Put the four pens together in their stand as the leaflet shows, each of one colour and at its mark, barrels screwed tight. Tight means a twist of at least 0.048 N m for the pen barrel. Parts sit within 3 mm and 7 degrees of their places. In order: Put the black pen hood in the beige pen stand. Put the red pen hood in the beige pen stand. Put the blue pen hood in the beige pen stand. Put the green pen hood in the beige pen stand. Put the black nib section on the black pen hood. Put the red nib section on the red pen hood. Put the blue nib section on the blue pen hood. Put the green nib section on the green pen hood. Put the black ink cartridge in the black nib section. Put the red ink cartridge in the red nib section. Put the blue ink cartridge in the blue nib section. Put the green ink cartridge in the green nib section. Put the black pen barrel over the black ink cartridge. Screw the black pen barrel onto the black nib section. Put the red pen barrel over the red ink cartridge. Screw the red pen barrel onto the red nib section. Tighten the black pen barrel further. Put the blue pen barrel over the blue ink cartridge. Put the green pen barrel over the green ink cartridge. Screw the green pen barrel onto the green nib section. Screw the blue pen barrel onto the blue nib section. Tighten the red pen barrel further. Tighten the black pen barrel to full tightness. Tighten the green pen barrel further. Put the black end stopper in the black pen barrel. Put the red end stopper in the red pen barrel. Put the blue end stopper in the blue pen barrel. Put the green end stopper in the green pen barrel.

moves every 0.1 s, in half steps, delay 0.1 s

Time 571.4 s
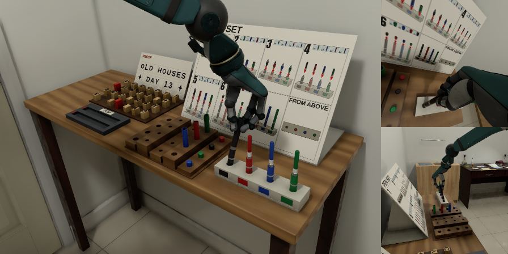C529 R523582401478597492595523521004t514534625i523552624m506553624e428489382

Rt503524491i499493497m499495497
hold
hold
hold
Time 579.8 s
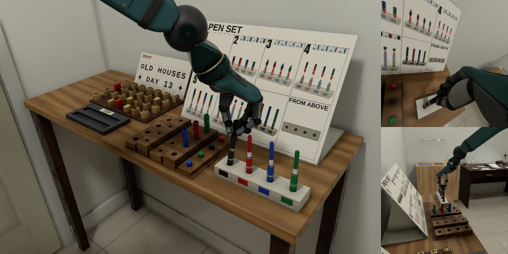C529 R520582398490599509599510499002t513535625i524552624m505552623e422481379

R494504483506512495500t502519494i496489496m500496498
R498504487505508496500
Rt504522492i497492497m500497499
hold
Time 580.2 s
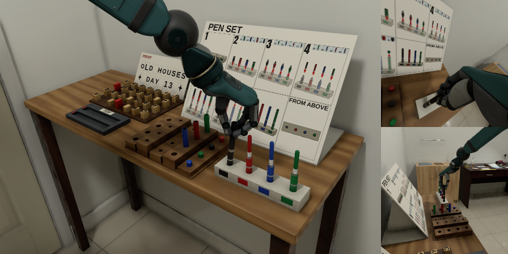C529 R519582396494599514599507493001t513536625i524553625m505551623e421479378

hold
hold
hold
hold
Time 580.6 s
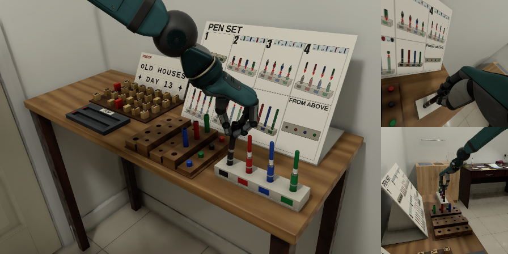C529 R519582396494599514599507492001t514536625i524554625m505551623e420479378

hold
hold
hold
R503504492
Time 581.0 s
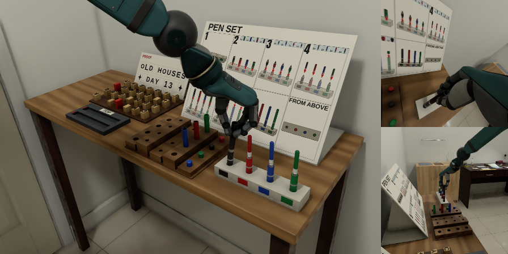C529 R519582396494599514599507492001t514536625i524554625m505551623e420479378

hold
hold
Rt503520492i498490496m500496497
hold
hold
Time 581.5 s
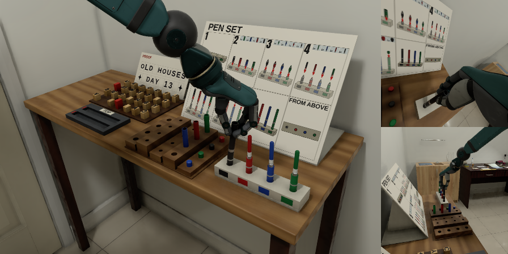C529 R519582396494599514599507492001t514537624i525554625m506551623e420479378

hold
hold
hold
hold
Rt502520493i496490496m500498500
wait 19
Rt501520492i497489495
hold
hold
hold
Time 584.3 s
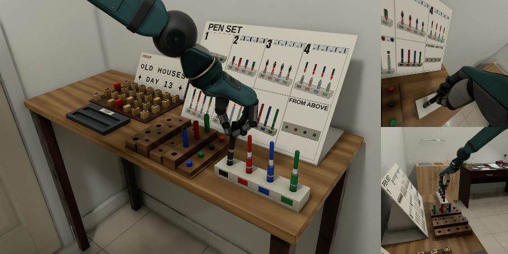C529 R519582396494599514599507492000t514537624i525554625m506550623e420479378

R497500499495490494500
R492496506489480486500
R490494512485474483500
R486494518483472484500t501515495i496489496
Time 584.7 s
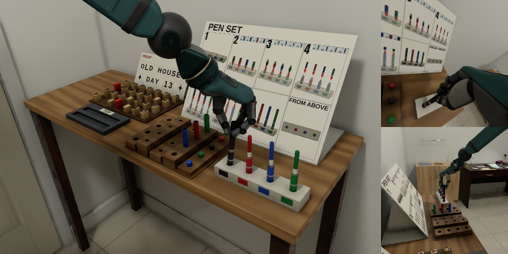C529 R518581397499600509600501501000t514538624i525555625m506551623e419478378

R488496521483472488500t501511496i496490496m500498498
R489500523482472491500
R493502523482472495500m500498499
R500502522480472501500
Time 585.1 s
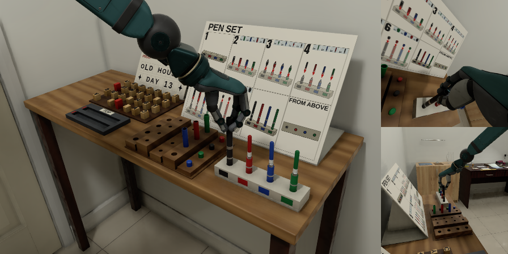C529 R516581401507600496597494525001t514538624i524556626m505551623e416476381

R510506520481476511500
R519510515485484520500
R515508508493492517500
Rt501513496
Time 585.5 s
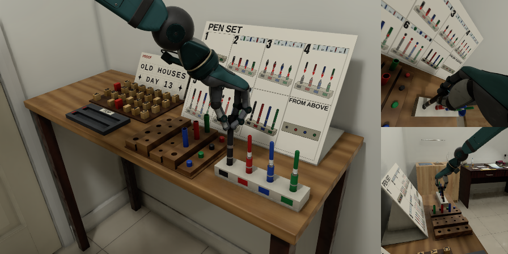C529 R518582404499599486593506537001t514537624i524555625m505550622e420479382

Rt501516495i497488496
R501504502500500500500t502517494i497487495m501498499
R502504499500502500500t502518493m500497498
R506504495504508505500
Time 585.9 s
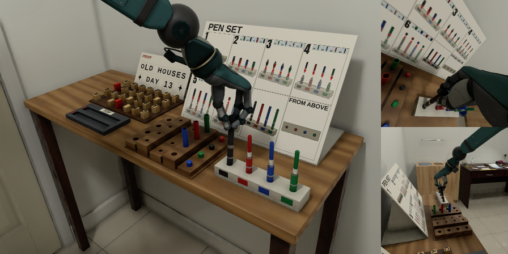C529 R518582404498599485592507537000t514537624i524555626m506550623e421480383

R511504490508516507500
R516504488510520511500
R516504488510522511500
R516506488510522511500
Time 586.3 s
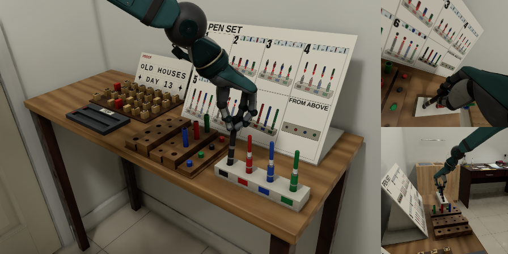C529 R520582402491599491595511528000t513538624i524555626m505551622e423482382

R514504487509522509500
R508504485510522506500t505520493i498490496m501497499
R504504485510524502500
R498502483512524497500
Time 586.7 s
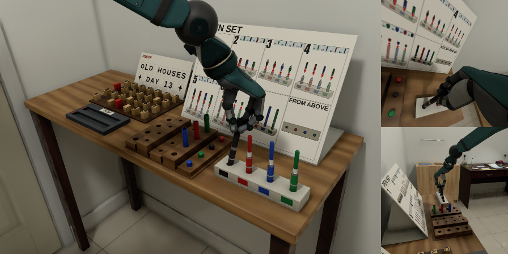C529 R522582400485599499598515514000t513538624i525554625m506551623e425484381

R496502482511522495500
R491502482512522492500
R488504484511520490500
R490504489508514494500
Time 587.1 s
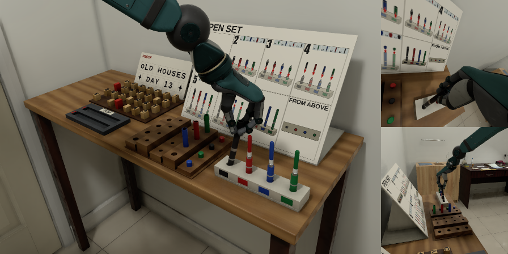C529 R521582398490599509599510500000t513539624i526555626m506553623e423482379

hold
R504500503498496501500
R504500503
hold
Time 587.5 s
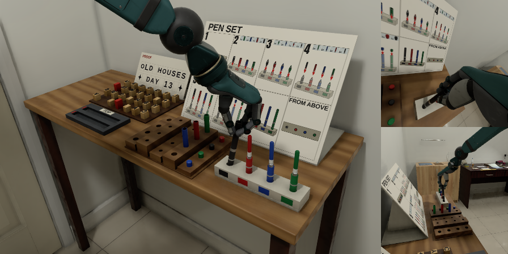C529 R520582397492599510600509499000t514539624i526555626m506552623e422480379

hold
hold
hold
hold
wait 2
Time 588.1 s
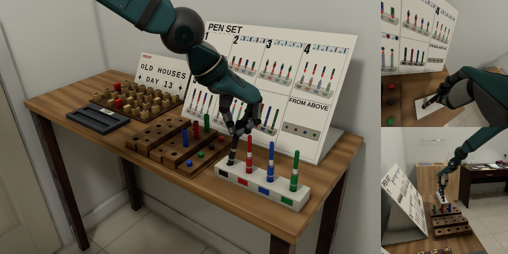C529 R520582397492599510600509499000t514539624i526555626m506552623e422480379

hold
hold
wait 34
R499502498500502500500
R494504492504506498500
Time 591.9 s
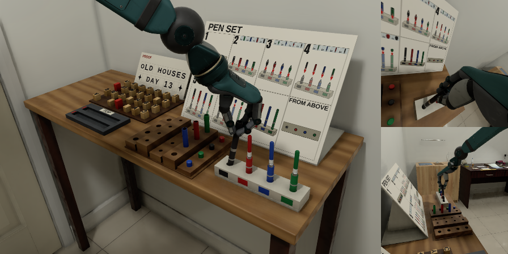C529 R520581397492599510600509499000t514539624i526555626m506552623e422480379

R489506487506510495500
R489506486508512494500
R489506487508514494500
R492506488509514496500
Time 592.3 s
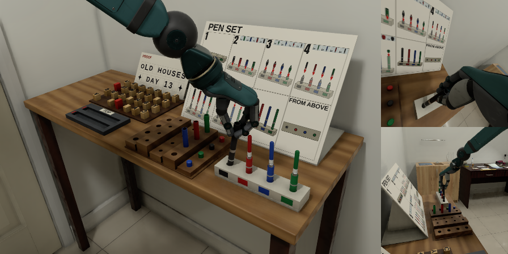C529 R519582395496599515600505492000t514539624i526555626m506553623e420478378

R492506488509514496500
hold
R497504495
hold
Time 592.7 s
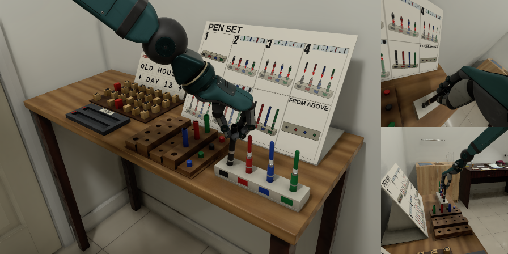C529 R518582394500598520599503485000t514539624i526555626m506553623e419477377

hold
hold
hold
hold
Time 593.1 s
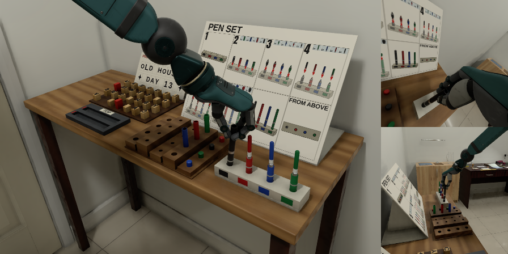C529 R518582394500598520599503485000t514539624i526555626m506552623e418477377

hold
hold
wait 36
R497502504496492495500
R495500509489484492500
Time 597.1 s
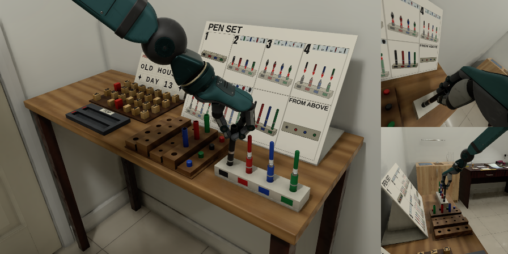C529 R518582394500598519599503485000t514539624i526555626m506552623e418477377

R493500512488480493500
R494498514486478494500
R494498516486478494500t503516494i496490496m499496498
R497498517487478495500t503514495m499497499
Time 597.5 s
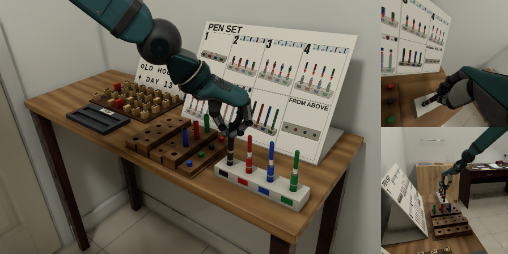C529 R516582395504599512600497498000t514540624i526556626m506553624e417476378

R499500516485480496500t502512496i496491497m500498499
R498500514488480497500
R498500510490488498500
hold
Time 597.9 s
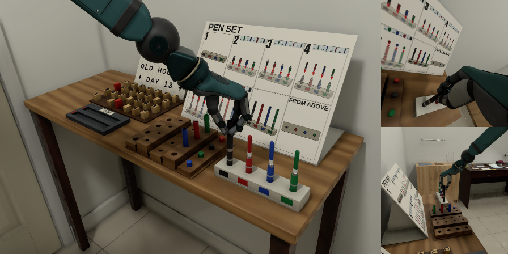C529 R516581398506600502599494513000t514540624i525557626m506553624e417476379

hold
R500500500500500500500
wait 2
Rt501506498i498494498m500499499
Rt499500500i500499500m500499500
Rt500498500i500502500m500502500
Rt500496500i500504500m500505500
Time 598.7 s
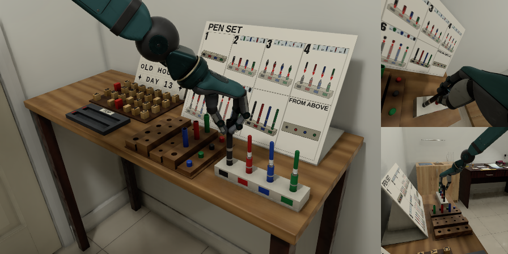C529 R516581399506600501599494515002t514538624i525558627m506553624e417476379

Rt501490500i501510499m500512501
Rt501490500i500511499m500515501
Ri499508498m501514501
Ri497503498m501510501
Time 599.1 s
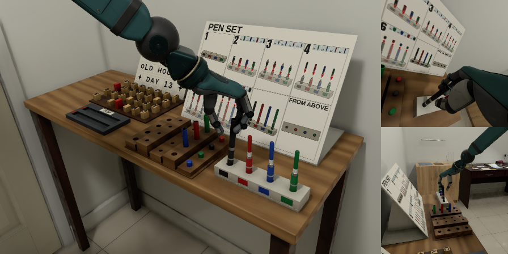C529 R516581399506600501599494515023t514529624i526570626m506565624e417476379

Ri497499498m501507501
Ri499497500m500498501
Ri500496501m500494500
hold
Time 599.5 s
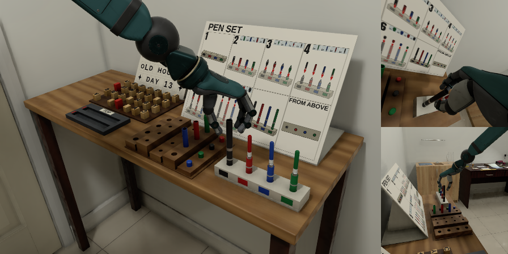C529 R516581399506600501599494515028t515527624i524569624m507571625e417476379

hold
hold
R500498500
R501492502
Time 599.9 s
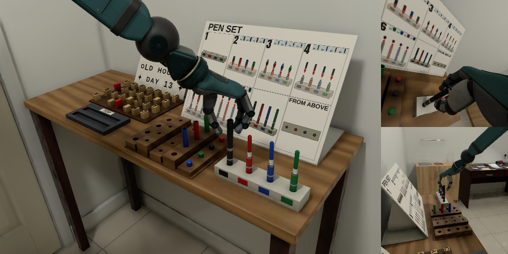C529 R516581399506600501599494515024t515527624i524567625m507567625e417476379

R502490504
hold
hold
hold
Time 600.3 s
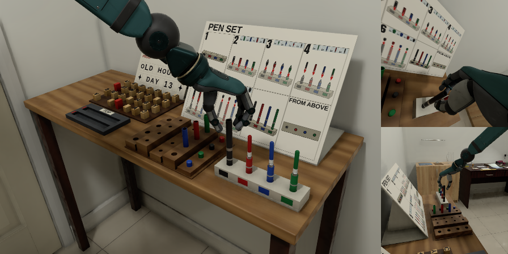C529 R516580399506600501599494515024t515527624i524566625m507567625e416475380

hold
hold
Rt501504500i500496500m500495500
hold
